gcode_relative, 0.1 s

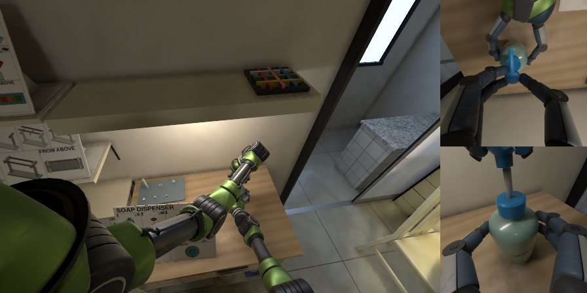R 641 128 90, 94 16 -31, 17 -99 1, 69, tips 0 -44 145, 12 42 146, -12 43 146. L 645 133 190, 5 -1 -100, -28 96 -2, 15, tips 0 16 144, 12 -16 146, -12 -15 146. Base. Camera 110 30 970, 66 26 -71, 36 -93 0

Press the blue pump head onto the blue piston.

T1 G91 G1 X0.0 Y0.0 Z0.0 A0.0 B0.0 C0.0 S54.7
T2 G91 G1 X-0.6 Y-0.1 Z-0.8 A0.0 B0.0 C0.0 S0.5
